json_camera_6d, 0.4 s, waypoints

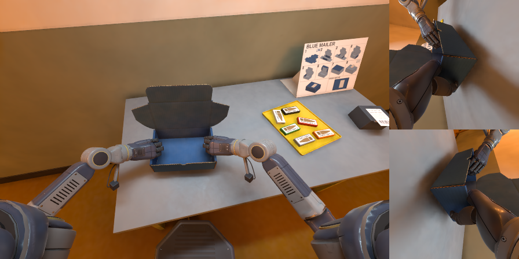R 88 80 689, -8 -1 100, -100 1 -8, 4, tips 17 48 122, 20 67 125, 4 68 125, -13 69 121, -28 89 109. L -184 94 677, 2 -1 100, -100 7 2, 4, tips 17 -49 121, 21 -68 124, 4 -68 124, -13 -69 121, -28 -70 109. Base. Head 0 53. Camera 655, 0 -61 -80
{"right": {"position": [0.088, 0.080, 0.689], "rotation": [0.010, 1.000, 0.013, -0.997, 0.011, -0.080], "gripper": 0.004, "thumb": [0.017, 0.048, 0.122], "index": [0.020, 0.067, 0.125], "middle": [0.004, 0.068, 0.125], "ring": [-0.013, 0.069, 0.121], "little": [-0.028, 0.089, 0.109]}, "left": {"position": [-0.184, 0.094, 0.677], "rotation": [0.066, 0.998, 0.006, -0.998, 0.066, 0.020], "gripper": 0.004, "thumb": [0.017, -0.049, 0.121], "index": [0.021, -0.068, 0.124], "middle": [0.004, -0.068, 0.124], "ring": [-0.013, -0.069, 0.121], "little": [-0.028, -0.070, 0.109]}, "base": [0.000, 0.000, 0.000], "head": [0.001, 0.920]}

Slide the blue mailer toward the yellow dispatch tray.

{"right": {"position": [0.088, 0.080, 0.689], "rotation": [0.006, 1.000, 0.019, -0.997, 0.007, -0.080], "gripper": 0.000, "thumb": [0.020, 0.074, 0.107], "index": [0.020, 0.052, 0.120], "middle": [0.005, 0.059, 0.122], "ring": [-0.013, 0.064, 0.120], "little": [-0.027, 0.087, 0.109]}, "left": {"position": [-0.183, 0.093, 0.677], "rotation": [0.069, 0.998, 0.014, -0.997, 0.069, 0.022], "gripper": 0.000, "thumb": [0.019, -0.072, 0.107], "index": [0.021, -0.055, 0.121], "middle": [0.005, -0.061, 0.122], "ring": [-0.012, -0.066, 0.121], "little": [-0.028, -0.069, 0.109]}, "base": [0.000, 0.000, 0.000], "head": [0.001, 0.919]}
